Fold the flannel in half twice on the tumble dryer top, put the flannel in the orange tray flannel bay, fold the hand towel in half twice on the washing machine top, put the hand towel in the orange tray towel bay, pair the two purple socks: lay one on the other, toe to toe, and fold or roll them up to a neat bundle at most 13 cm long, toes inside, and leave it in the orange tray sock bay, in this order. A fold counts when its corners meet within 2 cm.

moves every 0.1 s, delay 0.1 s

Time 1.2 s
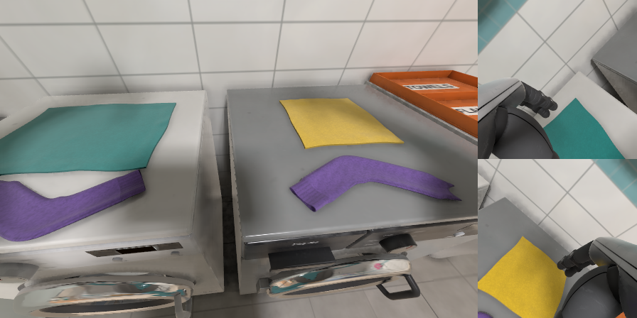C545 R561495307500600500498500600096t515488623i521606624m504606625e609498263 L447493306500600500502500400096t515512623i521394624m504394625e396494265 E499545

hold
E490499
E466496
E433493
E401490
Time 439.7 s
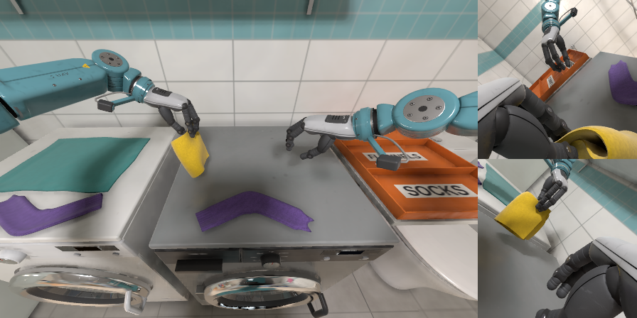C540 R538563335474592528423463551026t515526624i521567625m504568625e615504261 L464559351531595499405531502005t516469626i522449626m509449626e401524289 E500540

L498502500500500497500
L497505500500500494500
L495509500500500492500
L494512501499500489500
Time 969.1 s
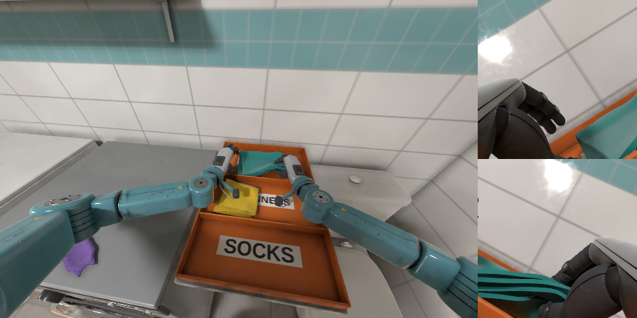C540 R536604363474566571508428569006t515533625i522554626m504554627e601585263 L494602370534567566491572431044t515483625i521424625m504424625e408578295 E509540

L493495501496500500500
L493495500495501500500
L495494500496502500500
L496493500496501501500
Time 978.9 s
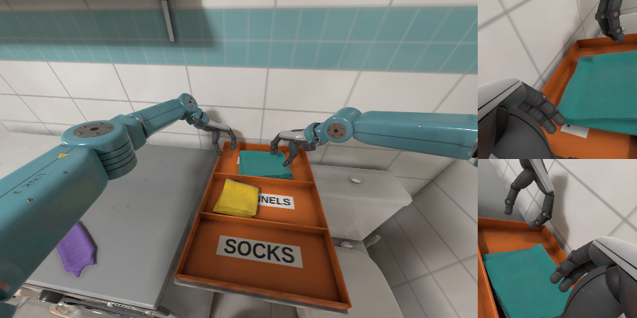C540 R535589358478597509458482589046t515516624i521578625m504577626e601526279 L486596380521594474423500437044t515483625i521424625m504424625e434546312 E509540

R504502495509510506500
R504502495510511506500
R504501497511512507500
R505500498512513506500
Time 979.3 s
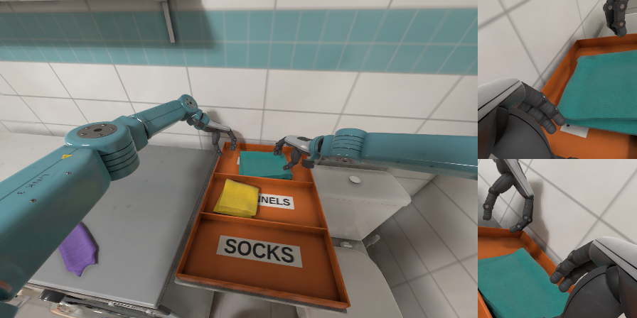C540 R537590357471592527474466590046t515516624i521578625m504577626e609537274 L486597380521594474423500437044t515483625i521424625m504424625e435546312 E509540

R505501497513512504500
R505504497514512503500 L500500500
R504507497515511502500
R503510497515511502500
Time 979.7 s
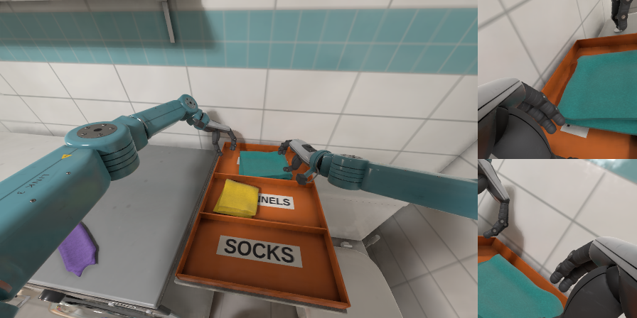C540 R539591356474583549492448585046t515516624i521578625m504577626e612553269 L486597380521594474423500437044t515483625i521424625m504424625e436546312 E509540

R503512497514511502500i500499500
R502512497513511501500
R502512498512509501500e492526498
R501511498509507501500
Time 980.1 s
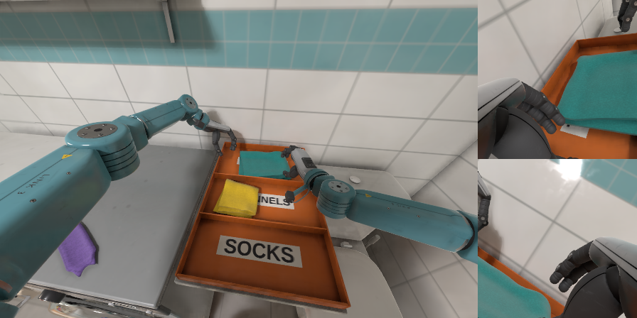C540 R540595355480571567505432574046t515516624i521577625m504577626e610566267 L486597380521594474423500437044t515483625i521424625m504424625e435546312 E509540

R500508499507505500500
R500504499504503500500
hold
hold
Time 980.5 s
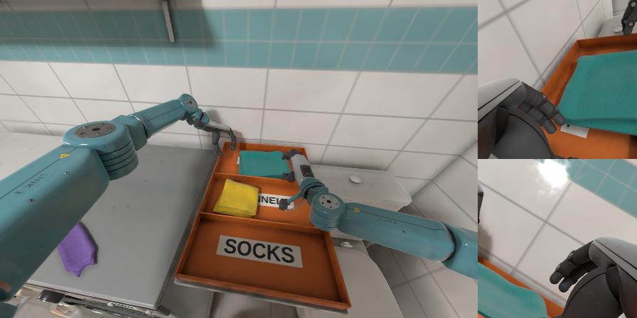C540 R541597355483567572509428569046t515516624i521577625m504577626e609570267 L486597380521594474423500437044t515483625i521424625m504424625e435546312 E509540

hold
R500500502498497499500t500495500i500505500m500505499
R501500503496494499500t500491500i500510500m500509499
R502501505494490498500m500508500
R502501507493487498500
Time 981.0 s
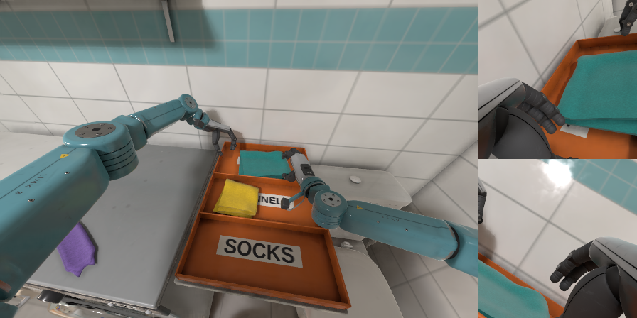C540 R541597356480570569504431572057t515511624i521583625m504583625e611567266 L486597380521594474423500437044t515483625i521424625m504424625e435546312 E509540

R502500508492485498500
R503500508491485498500m500501500
R502500508491485498500
R502500508492485498500
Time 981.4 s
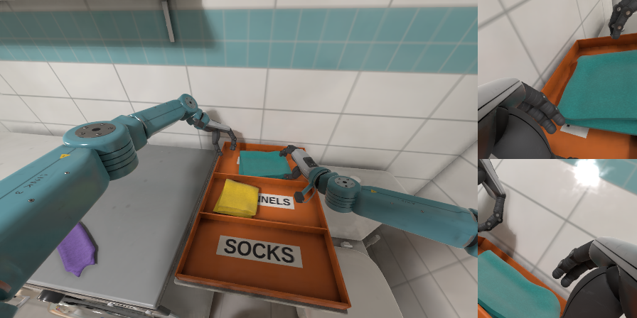C540 R541598359469578554486440579064t515508624i521587625m504586625e613558267 L486597380521594474423500437044t515483625i521424625m504424625e435546312 E509540

R502500506493488498500
R502500504495492499500
R501500502
R500500501499499500500
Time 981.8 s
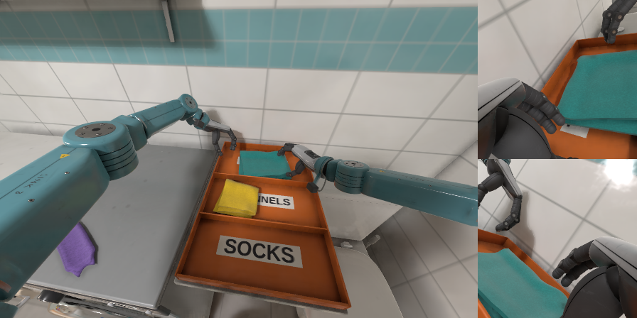C540 R542598361464583542472447580064t515507624i521587625m504587625e613551270 L486597380521594474423500437044t515483625i521424625m504424625e435546312 E509540

hold
hold
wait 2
R499501500499500499500
R498502501498500499500
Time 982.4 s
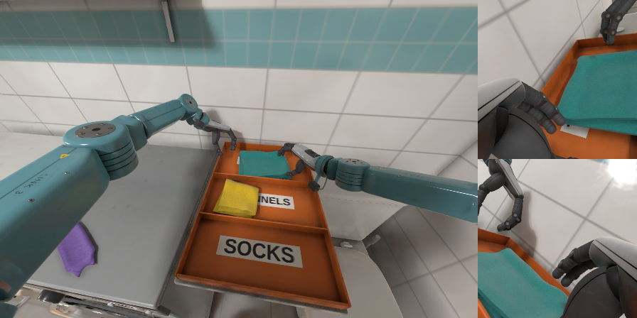C540 R542598361464583542472448580064t515507624i521587625m504587625e612550270 L486597380521594474423500437044t515483625i521424625m504424625e435546312 E509540

R498502502498500499500
R499504501497500499500
R499503501497500499500
R498504502497500499500
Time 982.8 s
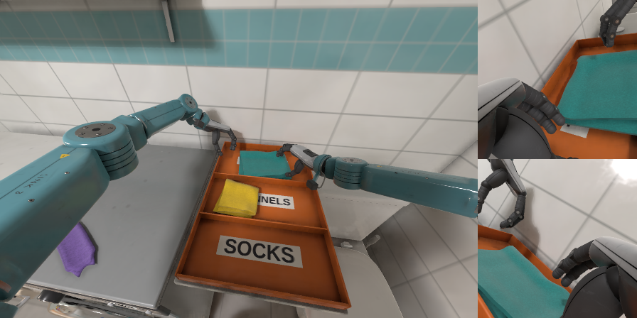C540 R541599361465585538471451582064t515507624i521587625m504587625e611547272 L486597380521594474423500437044t515483625i521424625m504424625e435546312 E509540

R498504502497500499500
R499504502497500499500
R500504501497500499500
R500504501498500499500
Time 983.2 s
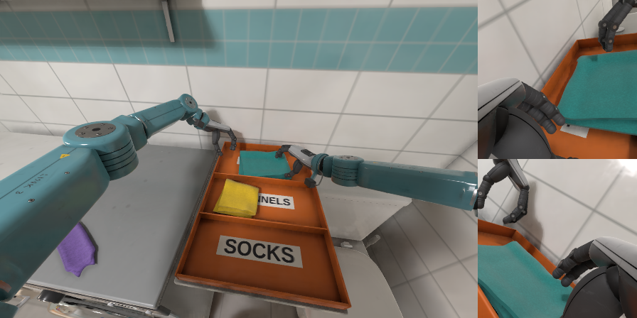C540 R540601362466587535471455584064t515507624i521587625m504587625e609545274 L486597380521594474423500437044t515483625i521424625m504424625e435546312 E509540

R500504501
R500504501499500500500
R500504501
R499504501
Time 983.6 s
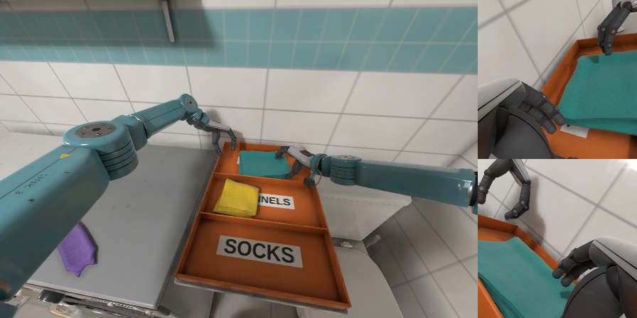C540 R540603362466588533470457585064t515507624i521587625m504587625e608545275 L486597380521594474423500437044t515483625i521424625m504424625e435546312 E509540

R499504500
R500503500499500499500
hold
R500500500
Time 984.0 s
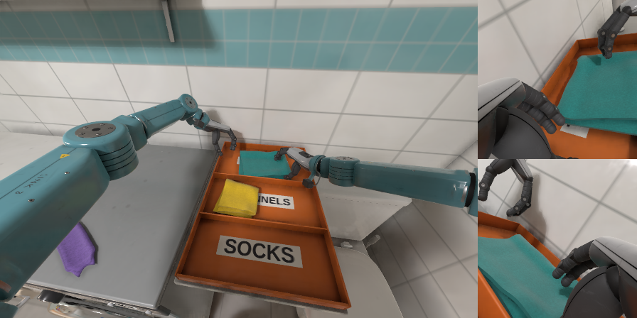C540 R540604362467589532470458586064t515507624i521587625m504587625e607545276 L486597380521594474423500437044t515483625i521424625m504424625e435546312 E509540

hold
hold
hold
R500500500501500500500
R500500501501500501500
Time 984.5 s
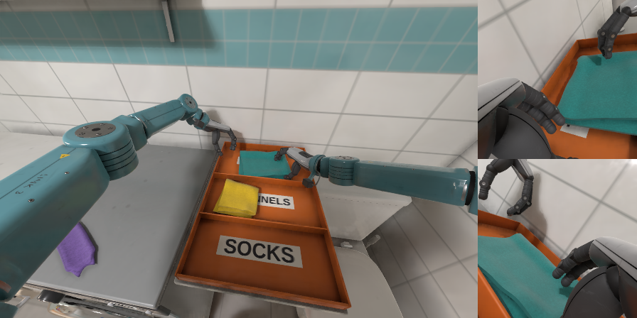C540 R540604362467589533470458585064t515507624i521587625m504587625e608545275 L486597380521594474423500437044t515483625i521424625m504424625e435546312 E509540

R500500502502500501500
R500499502503500501500
R500499501504500502500
R500498501506500503500
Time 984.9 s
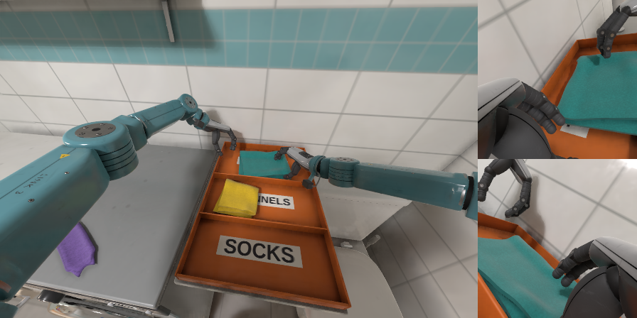C540 R540604363465587536471454584064t515507624i521587625m504587625e608549274 L486597380521594474423500437044t515483625i521424625m504424625e435546312 E509540

R500498500506500503500
R500497499506500502500
R499497499506500502500
R500497500505500502500
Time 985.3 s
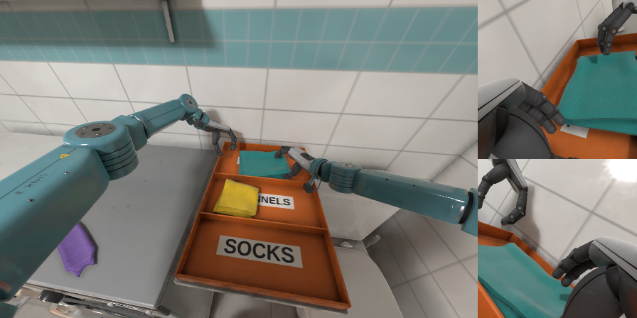C540 R540603363463582543473446579064t515507624i521587625m504587625e610557271 L486597380521594474423500437044t515483625i521424625m504424625e435546312 E509540

R500497500504500502500
R499497499504500501500
R499498499505500501500
R500497499505500502500
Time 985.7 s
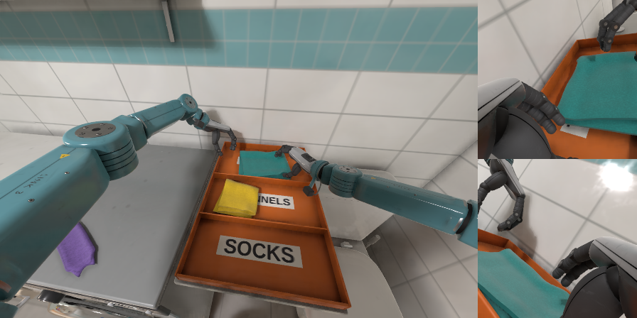C540 R540601363461578549474440576064t515507624i521587625m504587625e611562268 L486597380521594474423500437044t515483625i521424625m504424625e435546312 E509540

R500498499505500502500
R500498499505500502500
R500498499505500502500e499512494
R500497500505500502500
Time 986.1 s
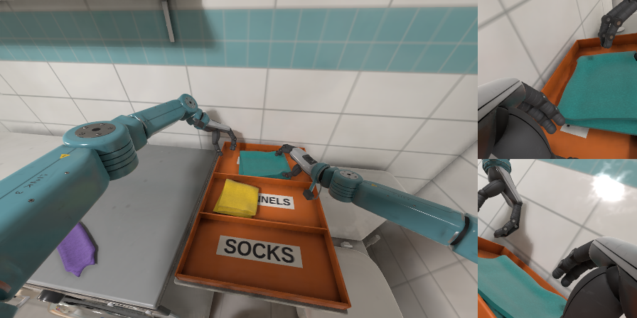C540 R540600363459574554475434571064t515507624i521587625m504587625e611568265 L486597380521594474423500437044t515483625i521424625m504424625e435546312 E509540

R500496500505500502500
R499498499505500502500
R499497499506500502500
R499498499506500502500
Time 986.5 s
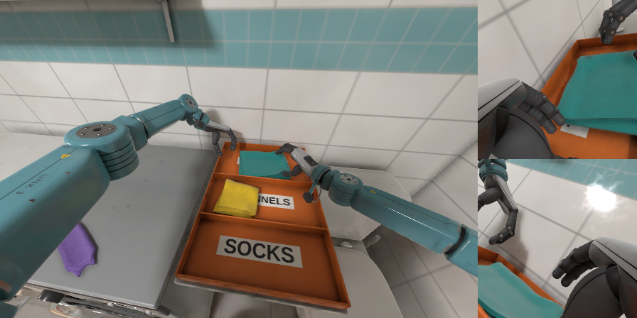C540 R539599363457568559477428566064t515507624i521587625m504587625e610575262 L486597380521594474423500437044t515483625i521424625m504424625e435546312 E509540

R499498499505500502500
R500498499504500501500
R501498499503500501500
R500499499502500501500
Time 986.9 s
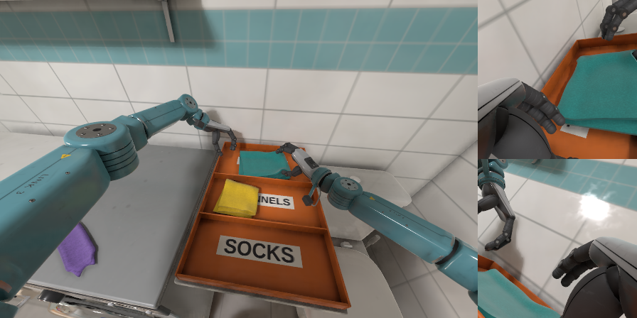C540 R540598363456563563479424561064t515507624i521587625m504587625e608581259 L486597380521594474423500437044t515483625i521424625m504424625e435546312 E509540

hold
hold
hold
R500501501
R499501502501500500500
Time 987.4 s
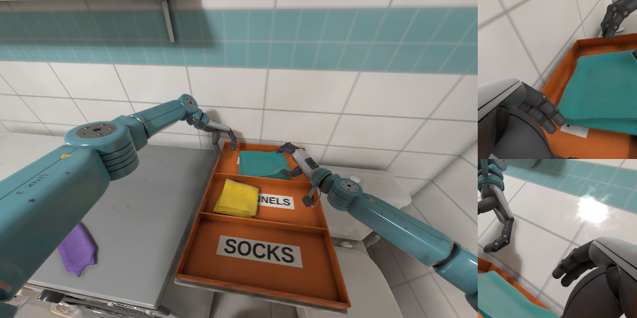C540 R539598363455563564479423561064t515507624i521587625m504587625e607582259 L486597380521594474423500437044t515483625i521424625m504424625e435546312 E509540

R499501502
R499501503
R498501503501500500500
R497501503
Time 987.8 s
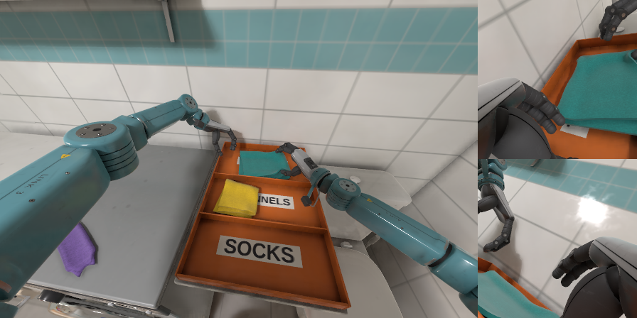C540 R539598364455562565479422559064t515507624i521587625m504587625e606583259 L486597380521594474423500437044t515483625i521424625m504424625e435546312 E509540

R497501503501500500500
R498500504
R498501503501501501500
R497500503
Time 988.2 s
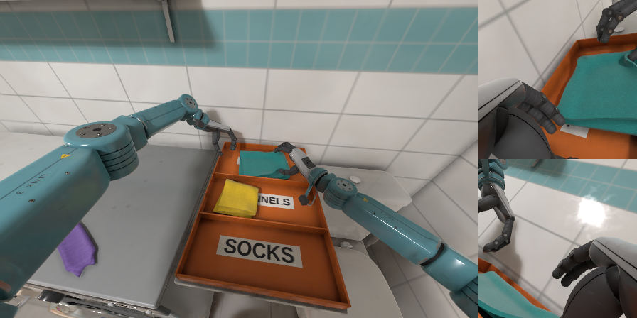C540 R538598365455561566480422559064t515507624i521587625m504587625e604585260 L486597380521594474423500437044t515483625i521424625m504424625e435546312 E509540

R496501503
R497500503
hold
R499500501
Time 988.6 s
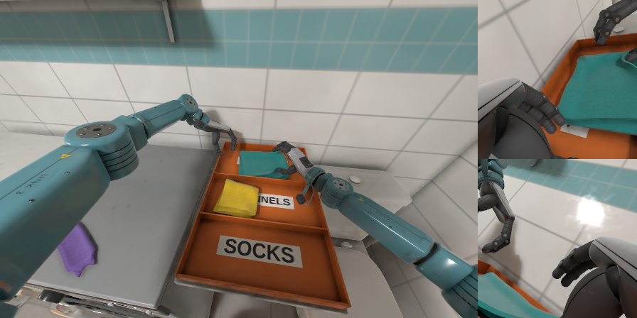C540 R536599366455560566480421558064t515507624i521587625m504587625e602586261 L486597380521594474423500437044t515483625i521424625m504424625e435546312 E509540

hold
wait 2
R500500499
R500500497500499500500
R501500496
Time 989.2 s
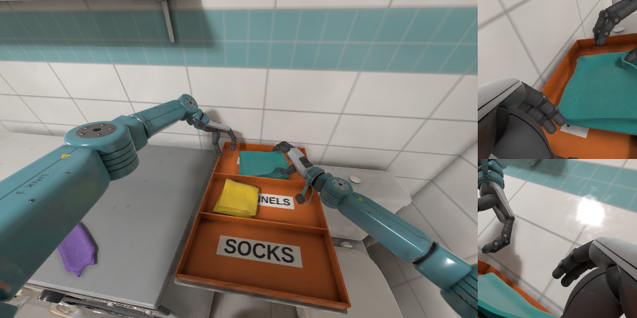C540 R536599366455560566480421558064t515507624i521587625m504587625e602586260 L486597380521594474423500437044t515483625i521424625m504424625e435546312 E509540

R502499495
R503499494499500499500
R502499493
R501498492498499499500
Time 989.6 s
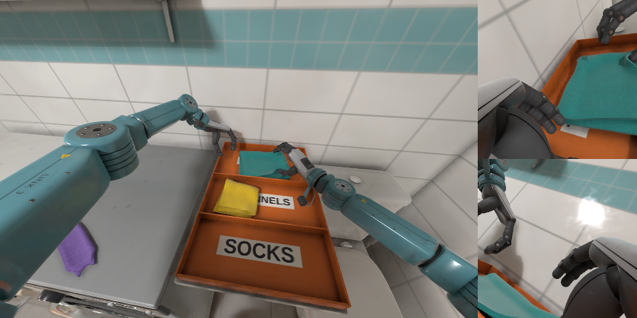C540 R537598364455561565479422559064t515507624i521587625m504587625e605584259 L486597380521594474423500437044t515483625i521424625m504424625e435546312 E509540

R501498492497500499500
R502497494497500499500
R501498494497500499500
R501497494497500499500
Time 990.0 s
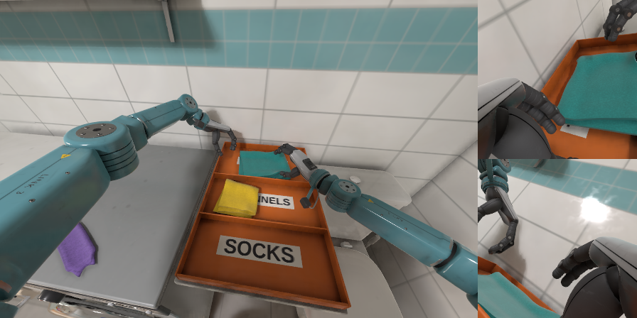C540 R538597361456564563478424562064t515507624i521587625m504587625e609579259 L486597380521594474423500437044t515483625i521424625m504424625e435546312 E509540

R501495495496500499500
R500494496494498497500
R499494498491497496500
R499493499488496494500
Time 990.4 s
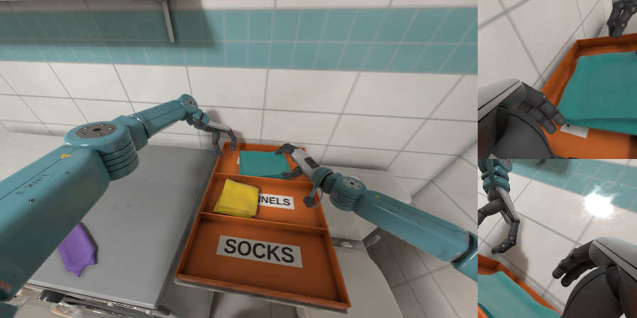C540 R538596358457570557475430567064t515507624i521587625m504587625e613568263 L486597380521594474423500437044t515483625i521424625m504424625e435546312 E509540

R499493499486496492500
R499492499485495492500
R499492499484495492500
R499492499485496492500
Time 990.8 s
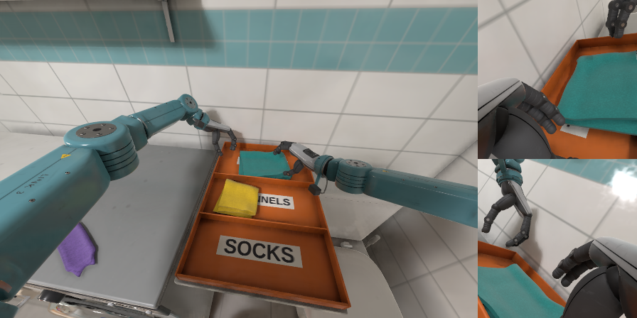C540 R537593357462584539464447577064t515507624i521587625m504587625e612542272 L486597380521594474423500437044t515483625i521424625m504424625e435546312 E509540

R499491499486496492500
R500492499488496493500
R501492500490497494500
R500495500492498496500
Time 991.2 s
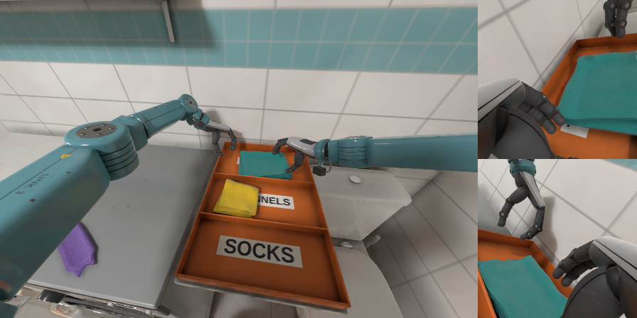C540 R537590356469593521455466583064t515507624i521587625m504587625e600517277 L486597380521594474423500437044t515483625i521424625m504424625e435546312 E509540

R500496500495499497500
R500499500497500498500
hold
hold
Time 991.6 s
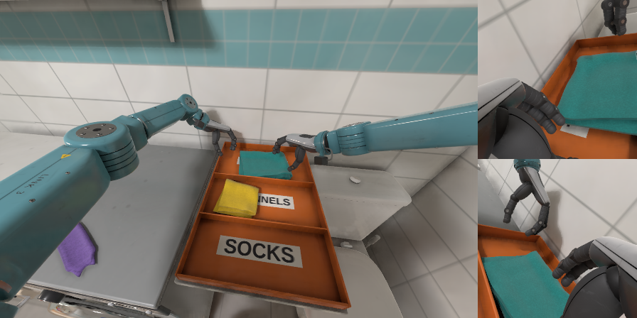C540 R537589356472595514453474584064t515507624i521587625m504587625e594511278 L486597380521594474423500437044t515483625i521424625m504424625e435546312 E509540

hold
L502500498502502499500t500497500i500503500m500503500
L504500495503504499500t500491500i500508500m500508500
L507500491505506498500t500488500i500512500m500512500
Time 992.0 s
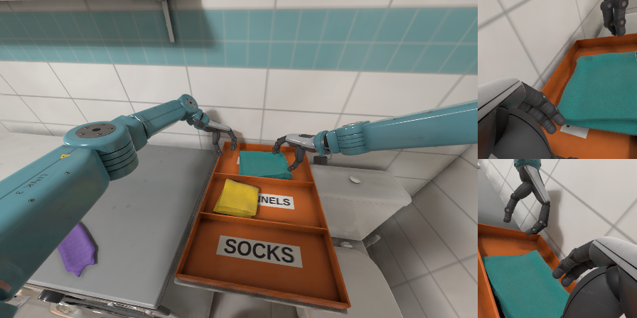C540 R537589356472595514453474584064t515507624i521587625m504587625e594511278 L487597380521594475421501438041t515482625i521426625m504425625e433546312 E509540

L511500487507509497500t500488500i500511500m500511500
L512500485508511497500t500493498i500505499m500503499
L512500484509512496500t500499500i500501500m500502500
L512500485509512496500t500498500i500502500m500501500
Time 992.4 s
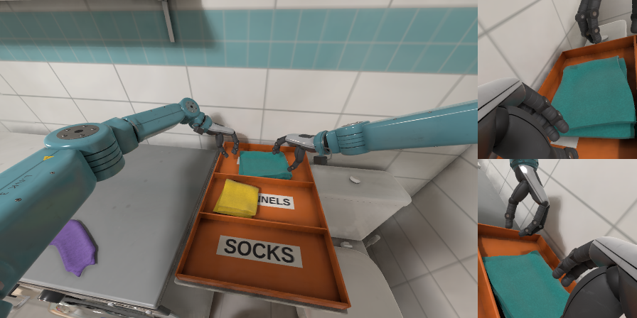C540 R537589356472595514453474584064t515507624i521587625m504587625e594511278 L492597375522596482414510450018t515469624i521437625m504436625e425547311 E509540

L513501485509513496500t501487497i499510498m500506499e490503498
L512501486509513496500t500499500i500501500m500502500
L510502487510513496500t500495498i500503499m500502499
L509502489510513496500t499506502i500496502m500499501
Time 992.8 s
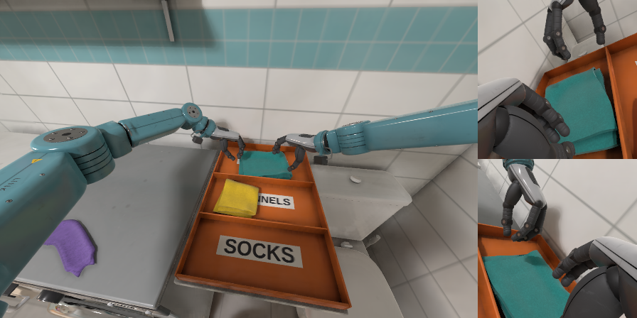C540 R537589356472595514453474584064t515507624i521587625m504587625e593511278 L497597368525596491407521469008t516464623i521441624m504439625e421548310 E509540

L509502490509513496500i500498501
R500500500 L508502492509512496500
L507503492509512497500
L508507491506508498500
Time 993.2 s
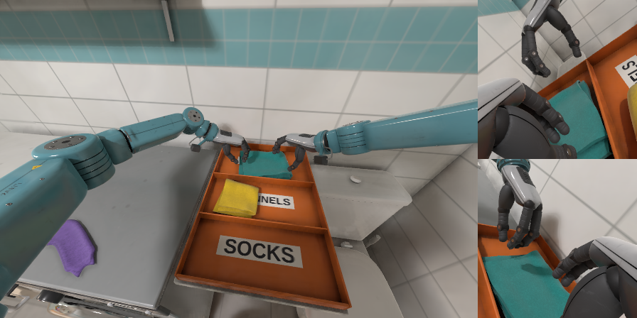C540 R537589356472595514453474584064t515507624i521587625m504587625e594511278 L500598365529596500405529490015t515468625i521439626m504438626e421552309 E509540

L511511491
L509512493
L505510496
hold
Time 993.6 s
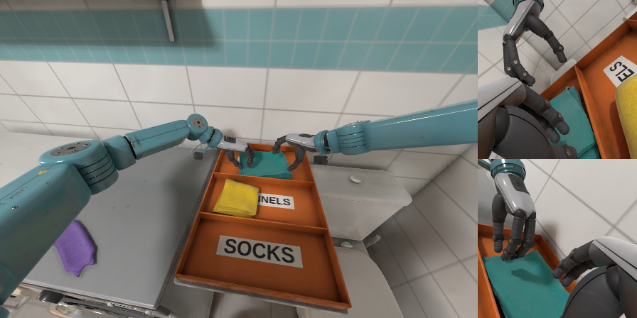C540 R537589356472595514453474584064t515507624i521587625m504587625e593511278 L504602362531595502405531496015t515468625i521438626m504438626e421555309 E509540

L500502500
hold
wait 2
L500502500
L501505500
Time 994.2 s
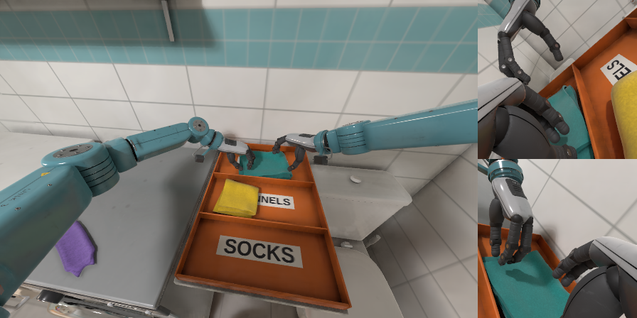C540 R537589356472595514453474584064t515507624i521587625m504587625e594511278 L504603361531595502405531496015t515468625i521438626m504438626e422556309 E509540

L500506500
L500505500499500500500
L499505499
L500505499
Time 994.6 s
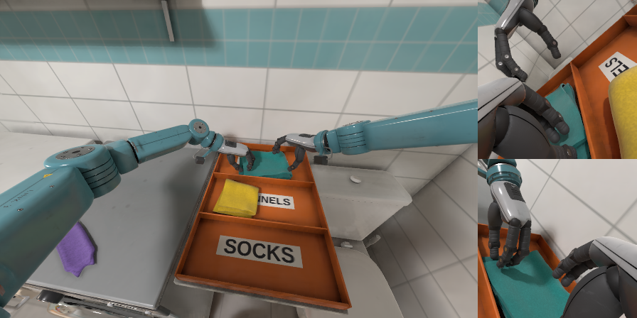C540 R537589356472595514453474584064t515507624i521587625m504587625e594511278 L504605361531595501405531496015t515468625i521438626m504438626e422557308 E509540

hold
L500501500
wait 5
L500501500
L500502500e502498500
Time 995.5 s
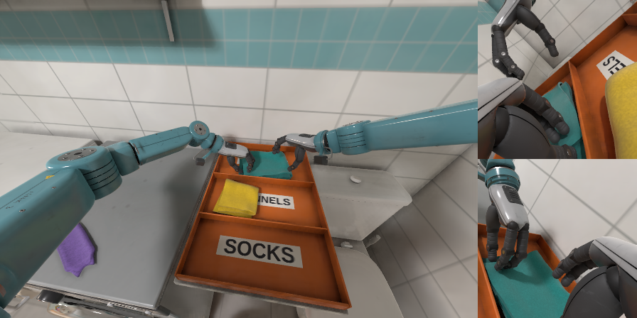C540 R537589356472595514453474584064t515507624i521587625m504587625e594511278 L504606361531595501405531496015t515468625i521438626m504438626e422558308 E509540

L500503500
L500503500
hold
R500500500
